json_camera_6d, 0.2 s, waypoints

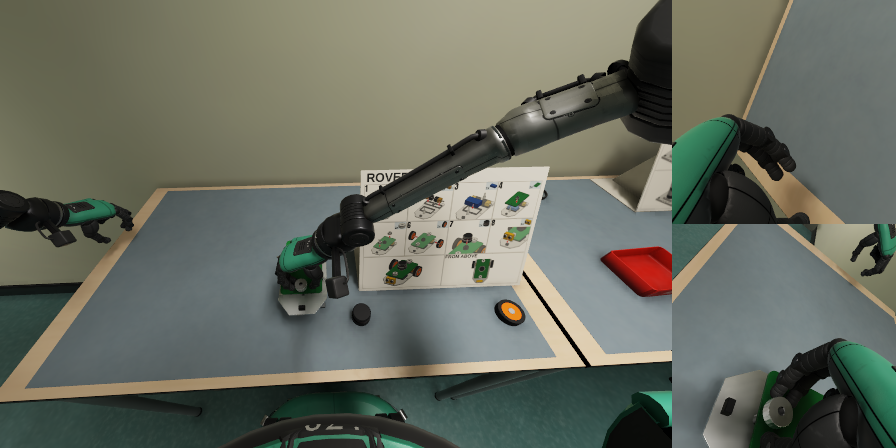R -73 129 485, 0 68 73, -99 -8 8, 28, tips 15 25 125, 24 68 125, 6 68 125, -10 40 66, -21 40 59. L -609 23 620, -27 56 78, -41 67 -62, 37, tips 15 -21 124, 23 -72 125, 7 -72 125, -10 -40 66, -22 -39 59. Base. Head -2 42. Camera 1341, 0 -68 -73
{"right": {"position": [-0.073, 0.129, 0.485], "rotation": [-0.113, 0.731, -0.673, -0.994, -0.080, 0.080], "gripper": 0.028, "thumb": [0.015, 0.025, 0.125], "index": [0.024, 0.068, 0.125], "middle": [0.006, 0.068, 0.125], "ring": [-0.010, 0.040, 0.066], "little": [-0.021, 0.040, 0.059]}, "left": {"position": [-0.609, 0.023, 0.620], "rotation": [0.870, 0.491, -0.049, -0.412, 0.669, -0.618], "gripper": 0.037, "thumb": [0.015, -0.021, 0.124], "index": [0.023, -0.072, 0.125], "middle": [0.007, -0.072, 0.125], "ring": [-0.010, -0.040, 0.066], "little": [-0.022, -0.039, 0.059]}, "base": [0.000, 0.000, 0.000], "head": [-0.030, 0.742]}

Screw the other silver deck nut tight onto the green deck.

{"right": {"position": [-0.074, 0.128, 0.484], "rotation": [0.096, 0.732, -0.674, -0.995, 0.068, -0.069], "gripper": 0.029, "thumb": [0.015, 0.025, 0.124], "index": [0.024, 0.068, 0.125], "middle": [0.006, 0.068, 0.125], "ring": [-0.010, 0.040, 0.065], "little": [-0.021, 0.039, 0.060]}, "left": {"position": [-0.608, 0.022, 0.619], "rotation": [0.870, 0.491, -0.049, -0.412, 0.669, -0.618], "gripper": 0.037, "thumb": [0.015, -0.020, 0.124], "index": [0.023, -0.073, 0.126], "middle": [0.006, -0.073, 0.125], "ring": [-0.010, -0.040, 0.066], "little": [-0.022, -0.039, 0.060]}, "base": [0.000, 0.000, 0.000], "head": [-0.030, 0.742]}
